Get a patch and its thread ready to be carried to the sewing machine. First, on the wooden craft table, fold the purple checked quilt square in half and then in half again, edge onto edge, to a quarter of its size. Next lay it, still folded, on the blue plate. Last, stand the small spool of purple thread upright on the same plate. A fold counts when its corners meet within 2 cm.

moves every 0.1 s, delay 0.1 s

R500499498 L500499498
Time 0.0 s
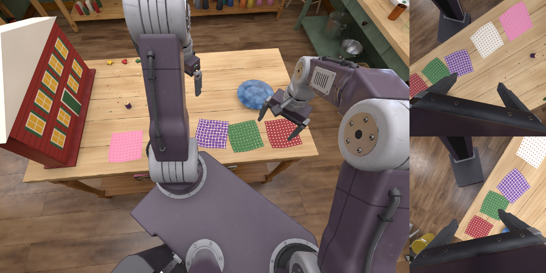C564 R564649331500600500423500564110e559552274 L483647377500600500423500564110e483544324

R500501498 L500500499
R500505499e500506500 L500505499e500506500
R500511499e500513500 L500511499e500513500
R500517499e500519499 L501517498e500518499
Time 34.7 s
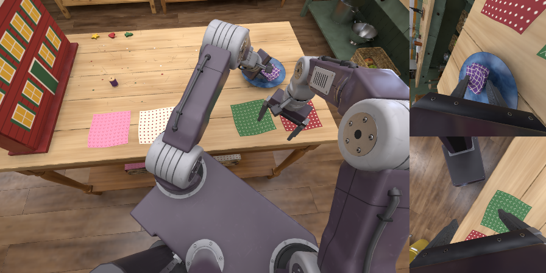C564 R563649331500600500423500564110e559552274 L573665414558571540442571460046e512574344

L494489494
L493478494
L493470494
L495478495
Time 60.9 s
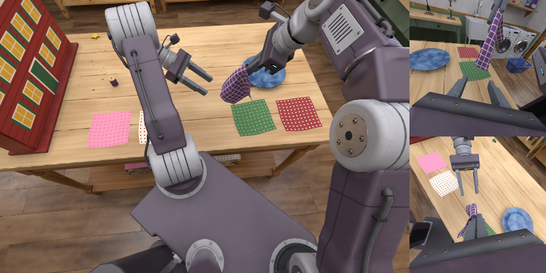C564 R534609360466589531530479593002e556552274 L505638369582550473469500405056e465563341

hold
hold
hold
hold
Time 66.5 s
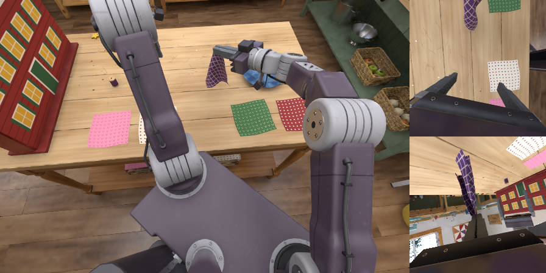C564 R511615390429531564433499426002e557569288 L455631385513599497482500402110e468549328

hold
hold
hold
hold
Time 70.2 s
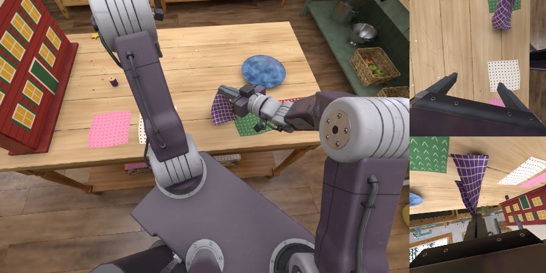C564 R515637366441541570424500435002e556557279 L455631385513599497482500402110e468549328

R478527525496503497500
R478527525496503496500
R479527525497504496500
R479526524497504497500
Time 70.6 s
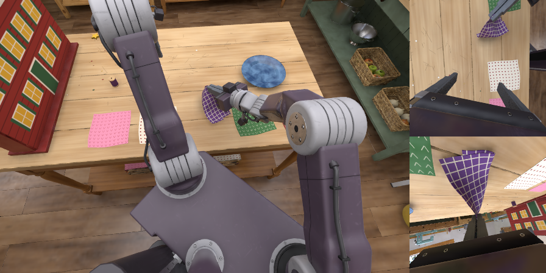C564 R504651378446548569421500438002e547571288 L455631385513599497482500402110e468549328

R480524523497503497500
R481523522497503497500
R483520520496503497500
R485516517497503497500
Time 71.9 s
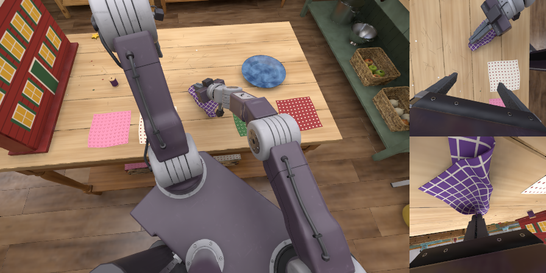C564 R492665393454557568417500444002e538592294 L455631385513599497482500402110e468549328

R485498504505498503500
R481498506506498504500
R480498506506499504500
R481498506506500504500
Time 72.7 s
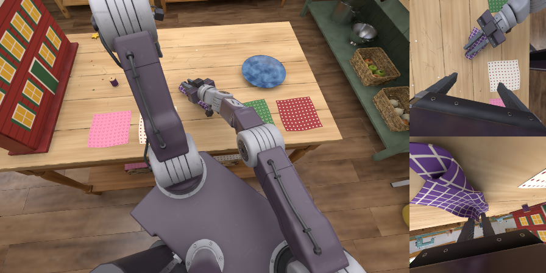C564 R480664397448546572419500441034e534603294 L455631385513599497482500402110e468549328

R501486498501500500510
R504476493500500500500
R508468487498500499509
R520471478492502498500
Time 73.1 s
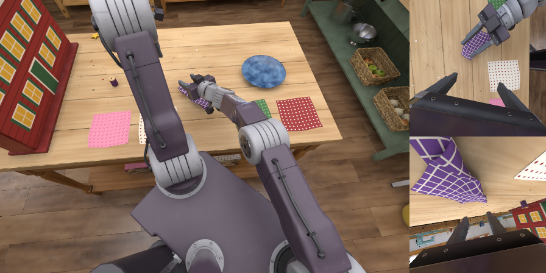C564 R481656396448546572419500442059e534597293 L455631385513599497482500402110e468549328

R533478469486504498509
R539481464483505498500
R541483463482505497509
R540485464482505497500
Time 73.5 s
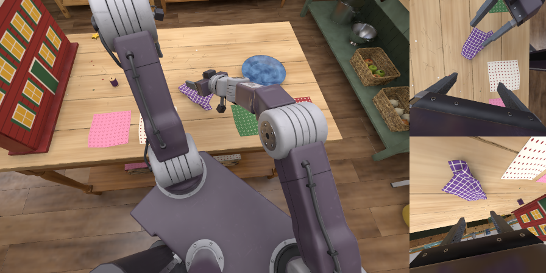C564 R496646383454562564415490448077e541569286 L455631385513599497482500402110e468549328

R541487464483506496509
R542489463483507496500
R542490463483508496509 L502500499500500500486
R542492464483508495500 L509503498501504501500
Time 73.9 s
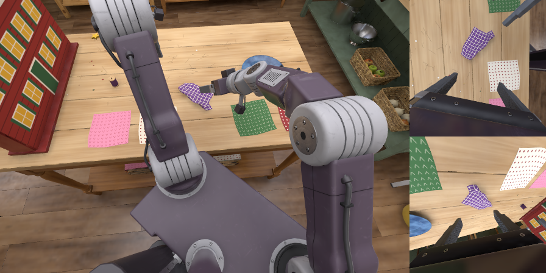C564 R513640368462577552410483460095e547556278 L455631385514599497482500402102e468549328

R542493464483508494509 L516506497502509501481
R542495464484508494500 L520508498502512501500
R542497464484509494506 L521508498502512501486
R542499465484509494500 L521508498502512501500
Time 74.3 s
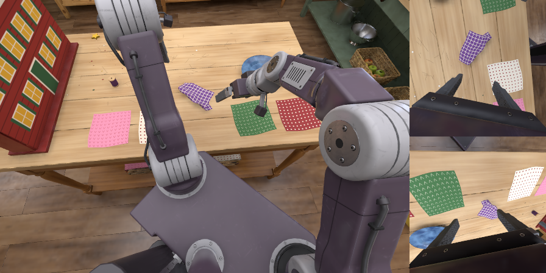C564 R530638353473589537405482475110e552549271 L463634384512599498467501405069e472547327

R542501465485509493500 L521508498502511501486
R542503465485509493500 L521508497501511501500
R542504464485510493500 L521508497501512501486
R542505464486510492500 L521508498502512501500
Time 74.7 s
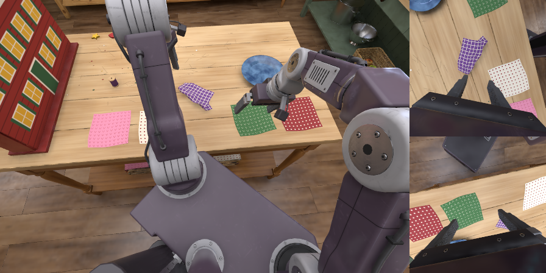C564 R545638341483596522402486489110e555547268 L471638384509600497454502411042e475546327

R542506464486510491500 L520508498502511501487
R542507464486510491500 L520507498502511501500
R539506466488509492500 L520508498501512501486
R525504478492506494500 L521508497501512501500
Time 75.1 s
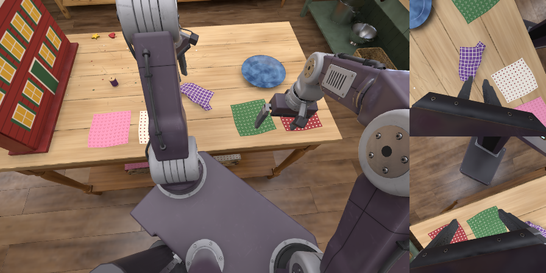C564 R563641325497600503400497507110e559545265 L480642383507600498437503422014e480546327

R510501491 L521508497501511501486
L520508498501511501500
L520508498501512501500
L521508498501512501500
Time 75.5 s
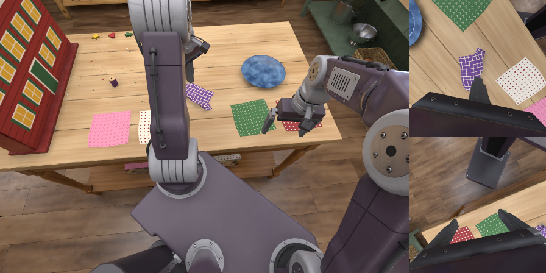C564 R566642323500600500400500509110e560545266 L489646383504600499424502435000e485547328

L521508497501511501500
L520508497501511501500
L520508497501512501500
L521508498501512501500
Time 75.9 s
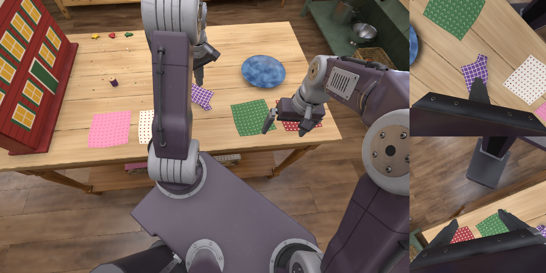C564 R566642323500600500400500509110e559545266 L497650382502600499416501446000e488547329

L521508498501512501500
L520508498501512501500
L519507497500511501500
L512504498
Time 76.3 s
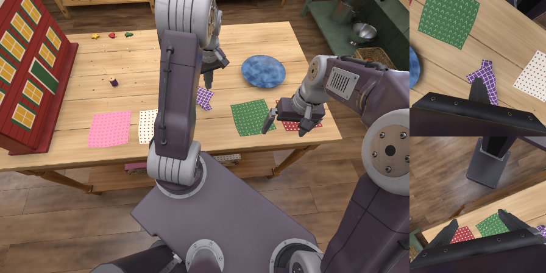C564 R566642323500600500400500509110e559545266 L506654382500600499407500464000e494550331

L504501498500502500500
hold
L500498499
L500499500501502500515
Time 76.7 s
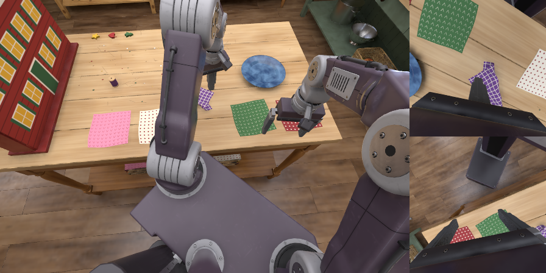C564 R566642323500600500400500509110e560545266 L507655381500600499406499466000e495550331

L498505503501511500500
L495511507500520500530
L493514510500525500500
L492515510500526500510
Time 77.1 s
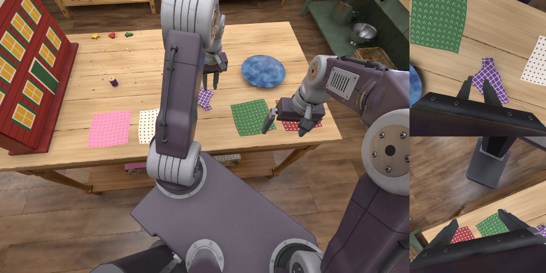C564 R566642323500600500400500509110e559545266 L506658384500600499401500486030e495552333

L492514509500526500500
L493514509501527500500
L493514509501527500500
L494514508500524500500
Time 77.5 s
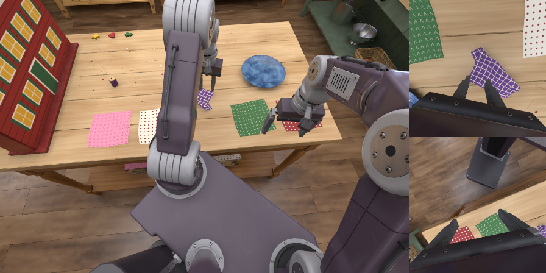C564 R566642322500600500400500509110e559545266 L503665388500600500403500525040e494557338

L496515505500515500500
L498515501
L500512499
L500508498
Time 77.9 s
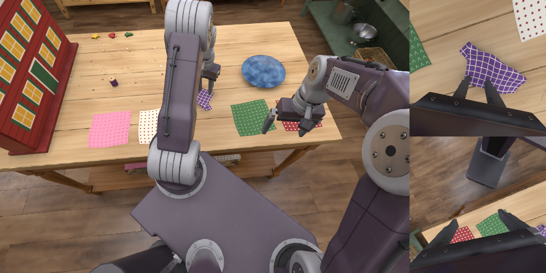C564 R566642322500600500400500509110e560545266 L501672390500600499409500542040e493562343

L500504499
L500501499
hold
hold
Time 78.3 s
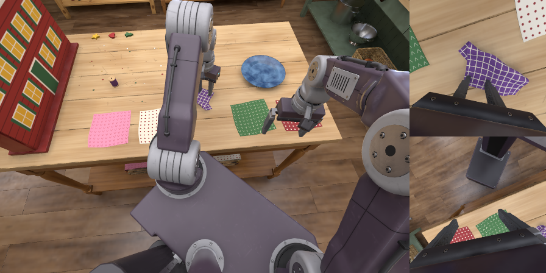C564 R566642323500600500400500509110e559545266 L501673391499600500409500542040e493563344

L502501502
L504501507
L507501512
L509501517
L511501521
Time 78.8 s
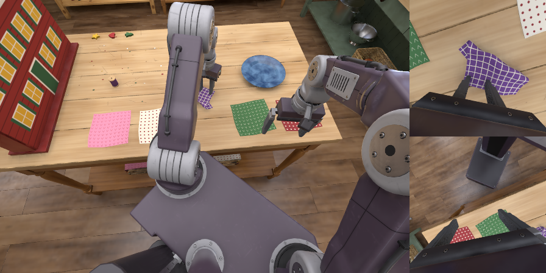C564 R566642323500600500400500509110e560545266 L503673395499600499409500542040e495567346

L512501524
L513501525501500499500
L513501525503500498500
L512500524504500498500
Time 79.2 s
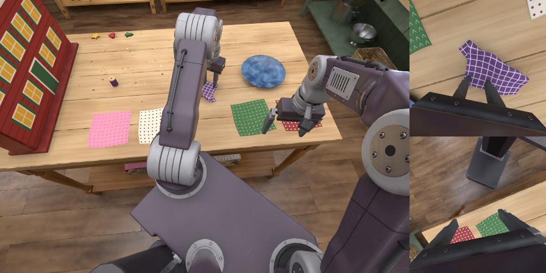C564 R566642323500600500400500509110e559545266 L507673403499600499409500542040e497573349

L512500522505500497500
L511500520506500497500
L510499517506500497500
L507499513504500497500
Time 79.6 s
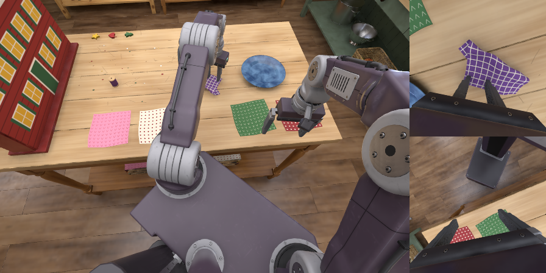C564 R566642323500600500400500509110e559545266 L512673413502600505409499542040e498580352

L504500506
hold
hold
L500494499
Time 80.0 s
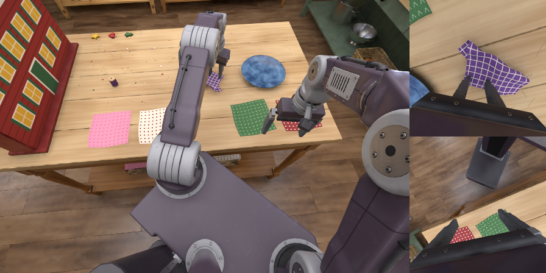C564 R566642323500600500400500509110e559545266 L514672416504600508409500542040e498582352

L501488499
L501481499501500500500
L500478498501498500500
L498485497499486499500
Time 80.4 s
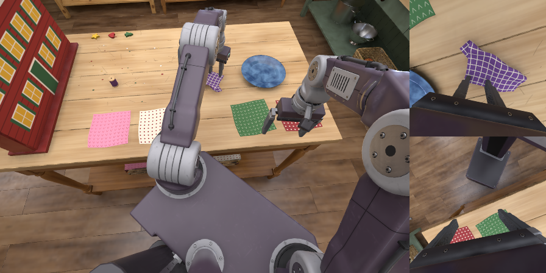C564 R566642322500600500400500509110e559545265 L514667416504599509409500542040e498577350

L497494497497473498503
L497500498497467498500
L497500498497466498504
L497499497497466499500
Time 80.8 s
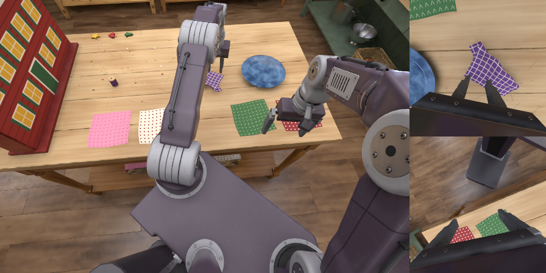C564 R566642322500600500400500509110e559545266 L513665416504600507401503510043e498578351

L496499496497466499500
L497500497498466499500
L497500497498466499500
L497500497498466500500
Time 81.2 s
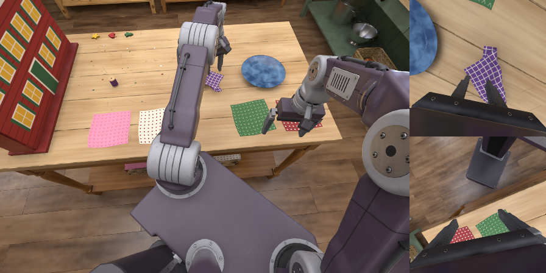C564 R566642322500600500400500509110e559545265 L511665415502600504411504455044e497580352

L496500497498466500500
L497499497498466500500
L497499497498468500500
L498499498499480500500
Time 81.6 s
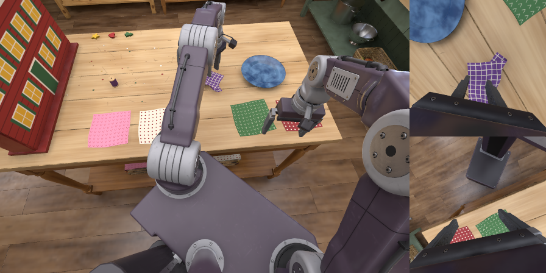C564 R566642322500600500400500509110e559545265 L510666414501600502439502421044e497581352

L499499498500492500500
hold
L500499499
L500499499500501500500
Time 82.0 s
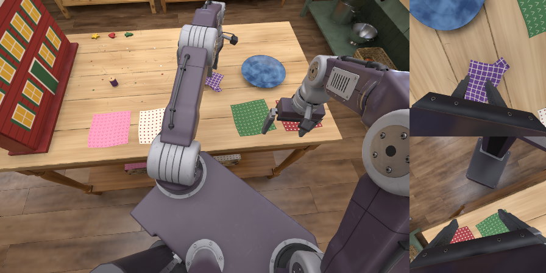C564 R566642322500600500400500509110e559545265 L510666414500600501455501411044e497582352

hold
L500500499
L500507499499500500500
L500513499498500501500
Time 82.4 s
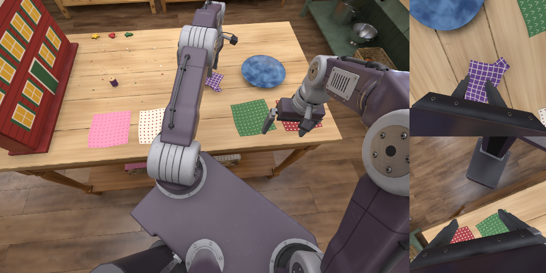C564 R566642322500600500400500509110e559545265 L509666414500600501454501411044e497582353

L500514498
L501512499
L500508498
L500505498
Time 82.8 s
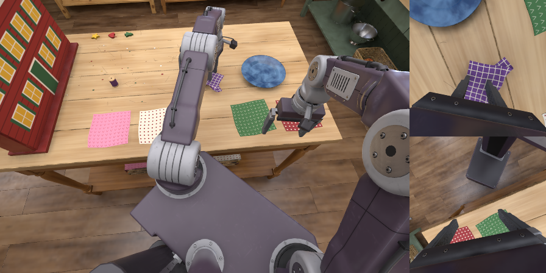C564 R566642322500600500400500509110e559545265 L510672414499600499454499411044e498588354

L500502499
hold
hold
L500502499499500501500
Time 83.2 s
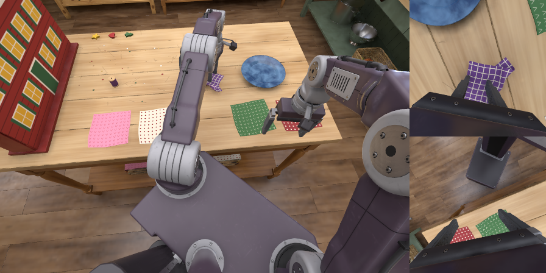C564 R566642323500600500400500509110e559545266 L510673414499600499454499411044e498589355

L500502498498500501500
hold
hold
hold
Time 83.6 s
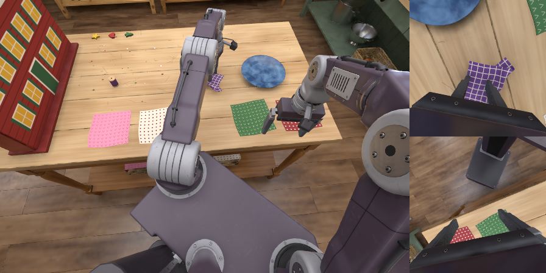C564 R566642323500600500400500509110e560545266 L510673415499600498454497411044e498591355

L499503496499500500490
L499503494499500501490
L498503493499500501490
L497503493499500500490
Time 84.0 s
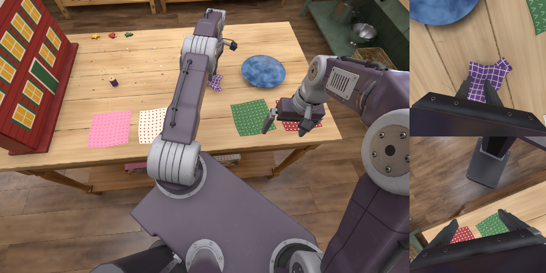C564 R566642323500600500400500509110e559545266 L509673414498600498454497411033e498589355

L497503492499500500490
L497503493499500501496
L498503494
L499503496499500500500
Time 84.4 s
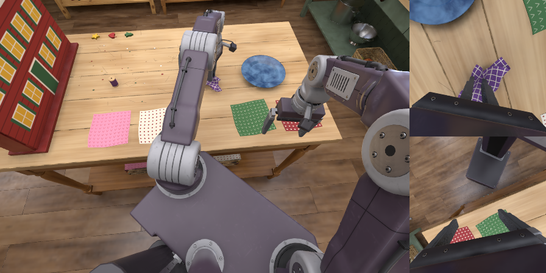C564 R566642323500600500400500509110e559545266 L509673412498600498454497411021e497586354

hold
hold
L498502495499500500490
L496501494500500500490
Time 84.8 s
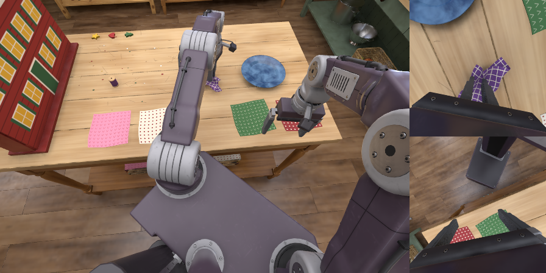C564 R566642323500600500400500509110e559545266 L508673412499600497454497411012e497585354

L496500494500500500494
L497499494500500500494
L498499495501500500494
hold
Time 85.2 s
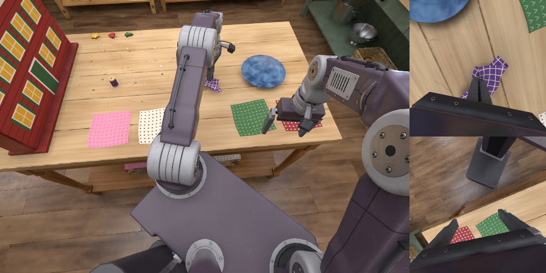C564 R566642322500600500400500509110e559545266 L507673410499600498454498411003e497582353

L500498498501500500500
L500497498501500499500
L500493498502500499500
L499488497502500499500
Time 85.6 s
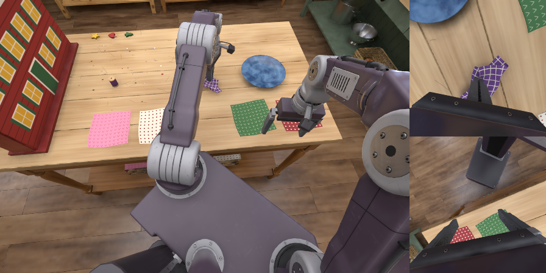C564 R566642322500600500400500509110e559545265 L507672409500600500454500411003e496578351

L499482494
L498479493
L498485495
hold
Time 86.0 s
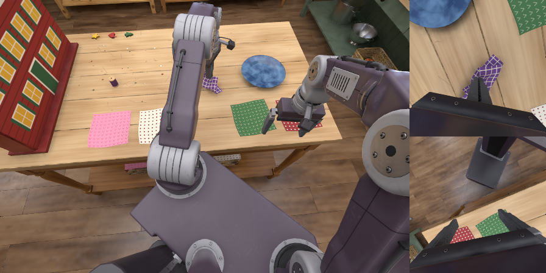C564 R566642322500600500400500509110e559545266 L506665408500600501454501411003e495572349

hold
hold
hold
L499490495500502500500
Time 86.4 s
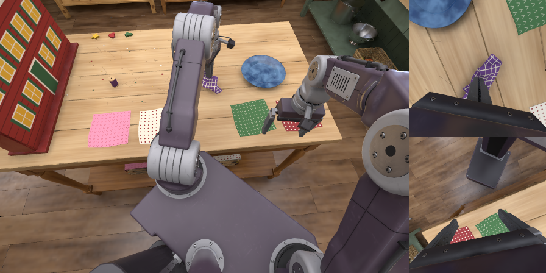C564 R566642322500600500400500509110e559545265 L506665408500600501454501411003e495572349

L496482490500505500500
L493481486500510500500
L491486484500514500500
L491492487500514500500
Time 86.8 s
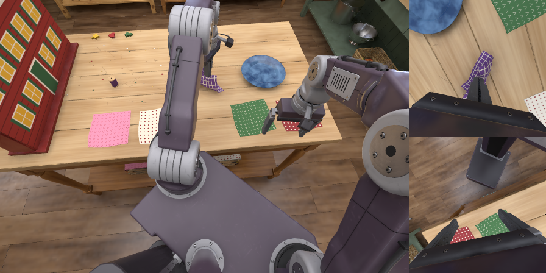C564 R566642322500600500400500509110e559545266 L504659404501600501445501416003e494566346

L492497490500512500500
L493499491500511501500
L494499491500509501500
L496498494499506500500
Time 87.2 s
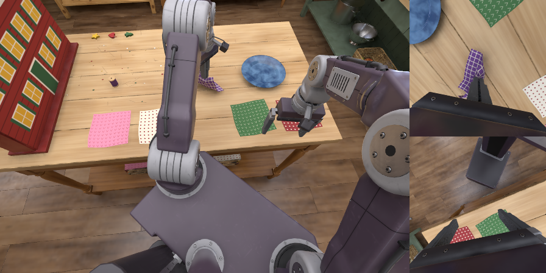C564 R566642322500600500400500509110e560545266 L501658400500600501431501428003e492561342

L499499497
L500499499500500500500
hold
hold
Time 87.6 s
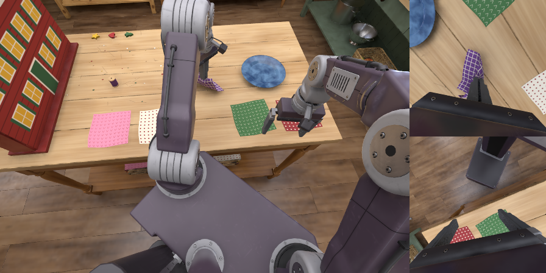C564 R566642322500600500400500509110e560545266 L500658399501600501429501430003e492561342

hold
L499499498501500499500
L495500495506500494500
L490501491511500489500
